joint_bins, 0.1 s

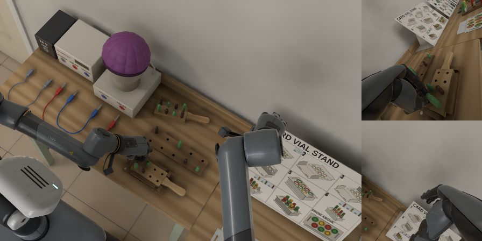R joints 7 126 17 118 110 -61 39, 520 -312 467, 0 0 -100, 100 0 0, 96, tips 17 -13 122, 29 106 123, 6 107 125, -18 107 121. L joints 40 51 -81 124 10 -48 60, 433 -18 56, 6 -10 -99, -74 66 -11, 2, tips 16 -37 123, 24 -55 125, 6 -56 124, -14 -43 56. Torso joints 706. Camera 34 -280 1439, 39 14 -91, 53 -85 9

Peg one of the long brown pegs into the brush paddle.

128 128 128 128 128 128 128 255 128 128 128 128 128 128 128 128 128 128 128 128 128 128 128 128 128 128 128 0 126 147 136 129 117 132 128 119 132 128 128 128 128
